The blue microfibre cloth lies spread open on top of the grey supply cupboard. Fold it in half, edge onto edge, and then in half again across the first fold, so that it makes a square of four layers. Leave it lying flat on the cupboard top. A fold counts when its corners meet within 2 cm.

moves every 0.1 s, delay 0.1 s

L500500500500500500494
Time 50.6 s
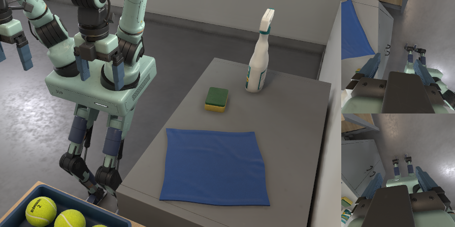C539 R387623463500600500410500543094e364571534 L456619434500600500410500543094e478569505

L507501498499499500500
L518504495498498500492
L532506491497497501500
L544508486497496501491
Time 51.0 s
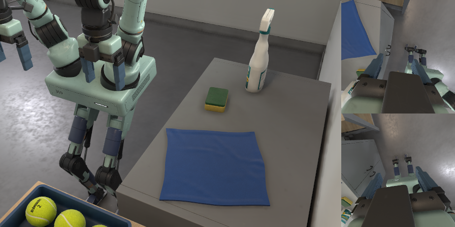C539 R387623463500600500410500543094e364571534 L459620433500600498409501541080e479569505

L553510484496495501500
L557513485496494501490
L558514486495494501500
L559513485495494501491
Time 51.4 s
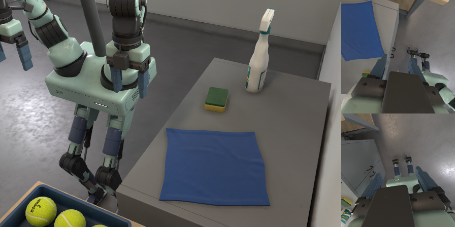C539 R387623463500600500410500543094e364571534 L477624427499600494407501536061e480569506

L559513484495494501500
L559513482495494501491
L559514483495494501500
L560515483495494501490
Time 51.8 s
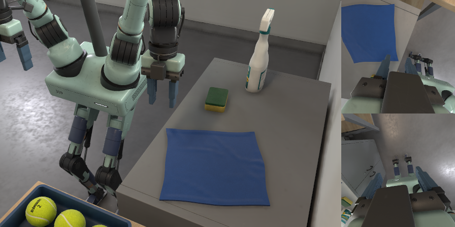C539 R387623463500600500410500543094e364571534 L497628422497599488404501529043e481570502

L561516484495494501500
L562517484495494500491
L560519485495494500500
L558521485494494500500
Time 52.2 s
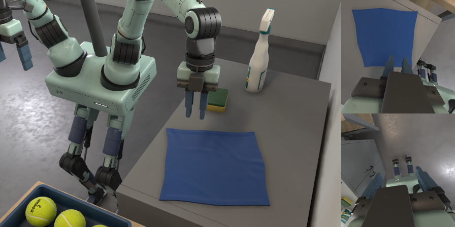C539 R387623463500600500410500543094e364571534 L518634416497598483402501522024e483575493

L558522484494494501500
L558523482494494501500
L558525483495494501500
L555528484495494501503
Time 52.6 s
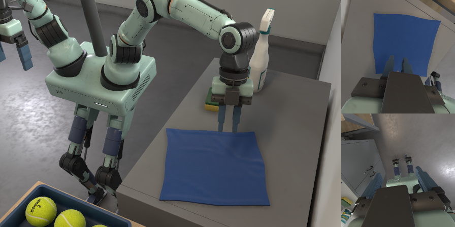C539 R387623463500600500410500543094e364571534 L538641410497597476401501515024e489584482

L550532487495494501500
L544535489495494501496
L536536491496495501500
L527533493
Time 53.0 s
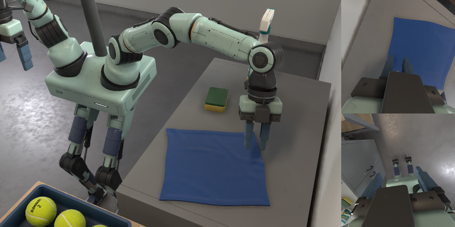C539 R387623463500600500410500543094e364571534 L555652406498596471400500508023e500599474

L517524496
L508513498
hold
hold
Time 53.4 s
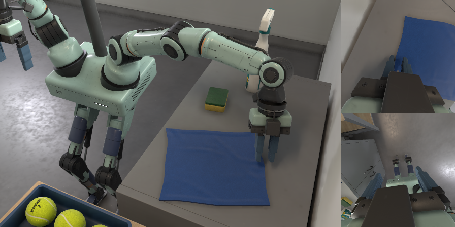C539 R387623463500600500410500543094e364571534 L561660404498595470400500506023e506609472

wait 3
L500502499
L502509498499500499500
L503516497
L503519497
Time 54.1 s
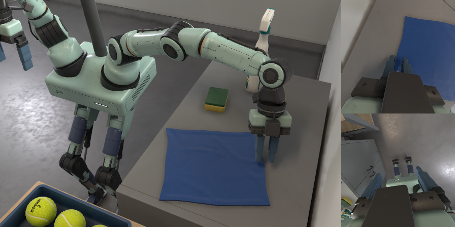C539 R387623463500600500410500543094e364571534 L561661404498595469400500506023e506609472

L502516498
L501511499500499500500
L500507500
L500506500
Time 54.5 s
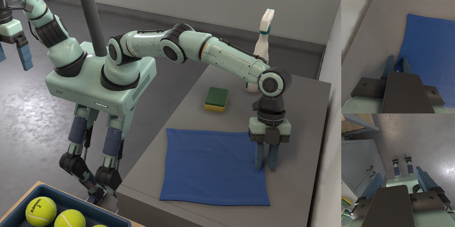C539 R387623463500600500410500543094e364571534 L562666403499595469400501506023e506610471

L500506500500500500477
L500505500
L500504500
hold
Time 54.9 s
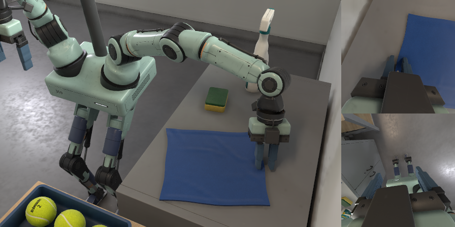C539 R387623463500600500410500543094e364571534 L562667404499595468400501506023e506610471

hold
L500503500
hold
hold
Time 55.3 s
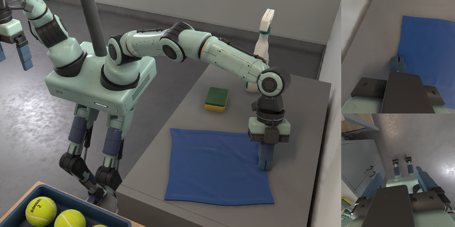C539 R387623463500600500410500543094e364571534 L562666404499595468400501506002e506609471

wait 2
L495496500501500501500
L489488501
L477482502
L466479504
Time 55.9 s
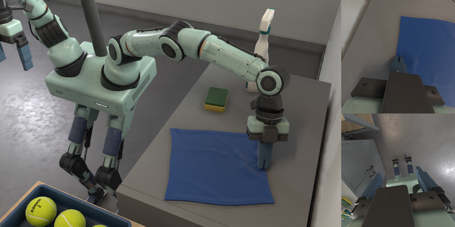C539 R387623463500600500410500543094e364571534 L560665404498595469400500506002e505608471

L456481504
L451484503
L449489502
L447492502
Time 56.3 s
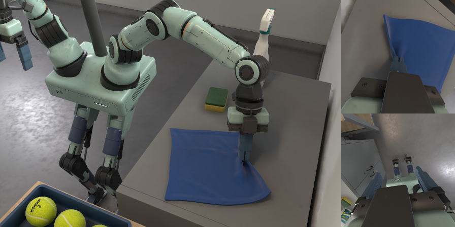C539 R387623463500600500410500543094e364571534 L545658405498595469400500506002e495594475

L447494503
L446495504
L447496505
L448498505
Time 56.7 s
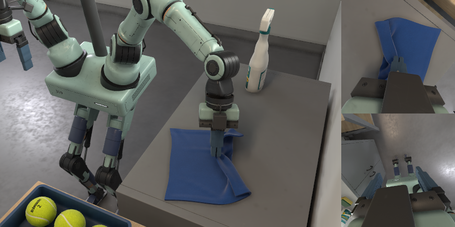C539 R387623463500600500410500543094e364571534 L527656406498595469400500505002e486583482

L449501504
L450505504
L454507503
L461507503
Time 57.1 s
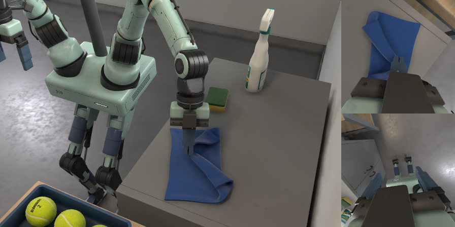C539 R387623463500600500410500543094e364571534 L509657407498595469400500506002e482576490

L474505502
hold
hold
hold
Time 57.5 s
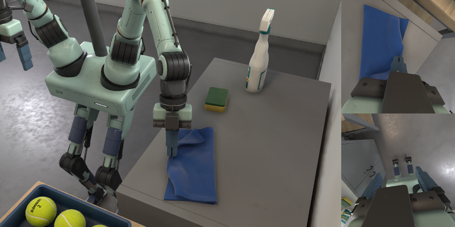C539 R387623463500600500410500543094e364571534 L500658408498595469400500506002e481574492

hold
hold
L498502500500493500500
L496504500500486500500
L494505500500480500500
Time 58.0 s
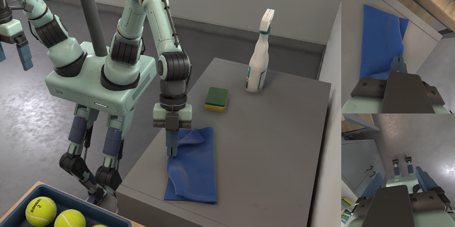C539 R387623463500600500410500543094e364571534 L501658408499595469400500504002e481574492

L495506500500479500500
L497506499500478500500
L498506500500478500500
L499505500500478500500
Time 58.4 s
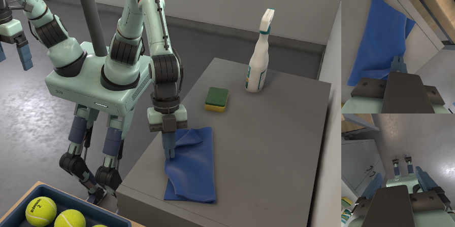C539 R387623463500600500410500543094e364571534 L499660408506595470402500480002e480574492

L499504501500478500500
L500503501500478500500
L501503501500478500500
L502502501501478500500
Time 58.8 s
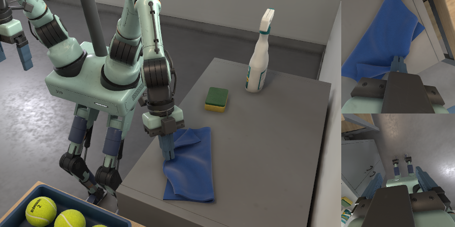C539 R387623463500600500410500543094e364571534 L498662408514595472411500455002e479574491

L502501501500479500500
L501500500500485500500
hold
L500500500
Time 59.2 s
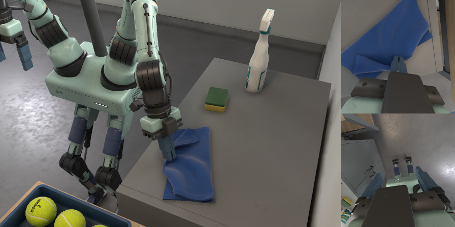C539 R387623463500600500410500543094e364571534 L499662409520595477424500435002e478575489

hold
hold
L500496500500507500500
L500491500500515500500
L501487500500520500500
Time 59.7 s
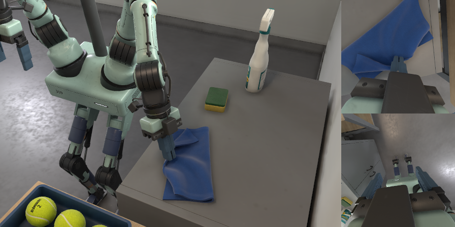C539 R387623463500600500410500543094e364571534 L499662409520595477424500435002e478575489

L502487500500522500500
L503487500500522500500
L502487500500522500500
L501487500500522500500
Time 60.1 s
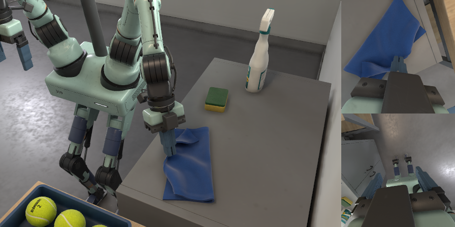C539 R387623463500600500410500543094e364571534 L500658409514595473410500456002e479574493

L501488499500522500500
L502489499500522500500
L503488499500522500500
L504487500500522500500
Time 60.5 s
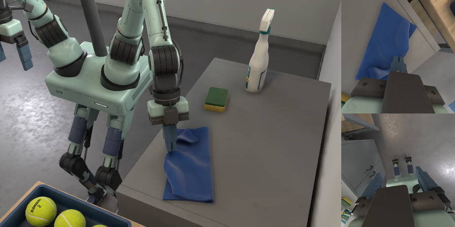C539 R387623463500600500410500543094e364571534 L500654408506595470402500481002e481573495

L504488501500520500500
L503492501499514500500
L502496500
L500499500500503500500
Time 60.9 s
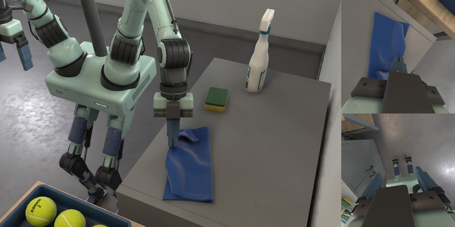C539 R387623463500600500410500543094e364571534 L501650408499595469400500504002e481573495

hold
hold
hold
hold
L509502499
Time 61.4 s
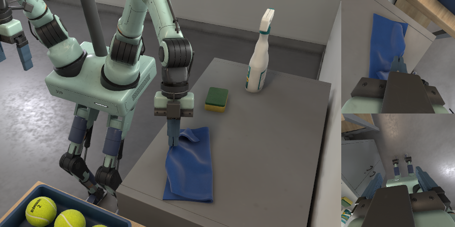C539 R387623463500600500410500543094e364571534 L501649408498595469400500506002e481573495

L518506498
L526510498
L526514497
L526516497
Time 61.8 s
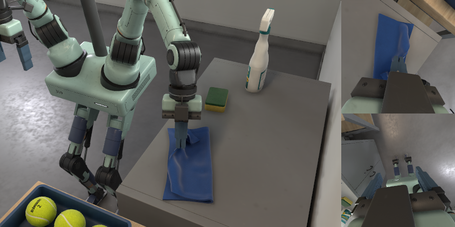C539 R387623463500600500410500543094e364571534 L507652408498595469400500506002e481574493

L524519497
L522521497
L518522498500500500500
L512516499
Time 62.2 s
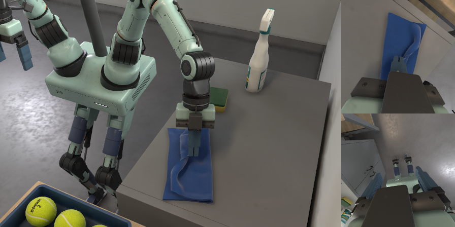C539 R387623463500600500410500543094e364571534 L515658407498595469400500506002e482577488

hold
hold
hold
L507498500
L515497500
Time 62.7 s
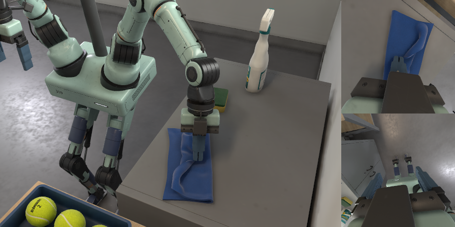C539 R387623463500600500410500543094e364571534 L518661407498595469400500506002e483579485

L522497501
L524499501500499501500
L524501501
L522501500
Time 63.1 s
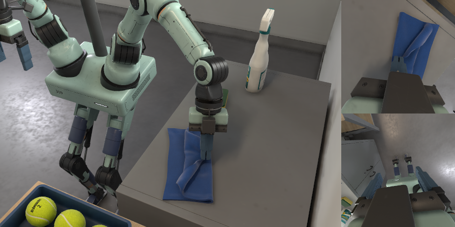C539 R387623463500600500410500543094e364571534 L524660407498595469400500506002e485581483

L515501500
hold
hold
hold
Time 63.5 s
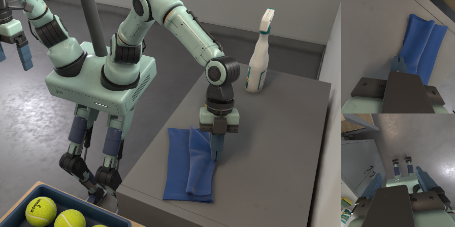C539 R387623463500600500410500543094e364571534 L530661407498595469400499505002e487583481

L510499499500501499500
L520499498
L528499498499501499500
L528500499
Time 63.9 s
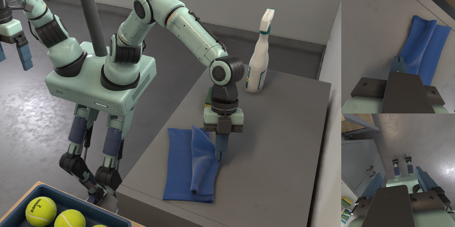C539 R387623463500600500410500543094e364571534 L534660406498595469400500506002e487585480

L520500500
hold
hold
hold
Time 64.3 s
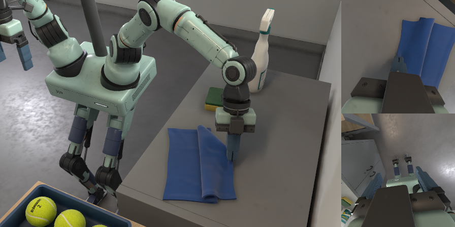C539 R387623463500600500410500543094e364571534 L540660406498595469400500506002e491588478

hold
L493493499
L484486499
L474483499
L468486501
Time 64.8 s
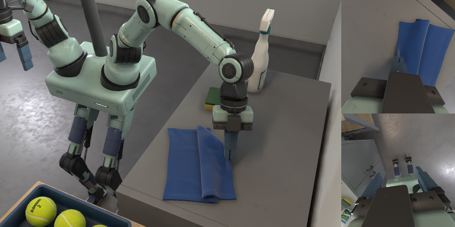C539 R387623463500600500410500543094e364571534 L537658406499595468400500506002e489587479

L465491501
L464495500501501500500
L463500500
L463504501
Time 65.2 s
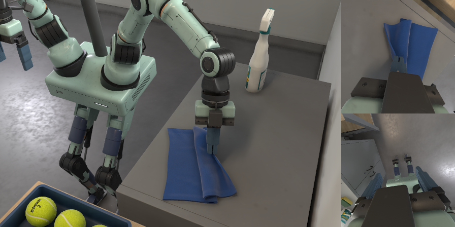C539 R387623463500600500410500543094e364571534 L525655406499595469400501506002e485581484

L466508502
L471509502
L481507501
hold
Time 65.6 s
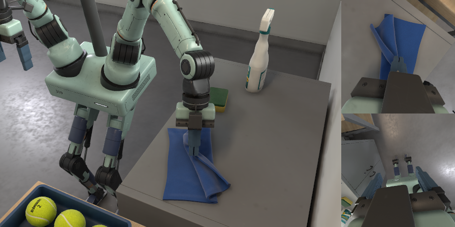C539 R387623463500600500410500543094e364571534 L514657407499595469400501506002e482577488

L497501500
hold
hold
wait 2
L496507501
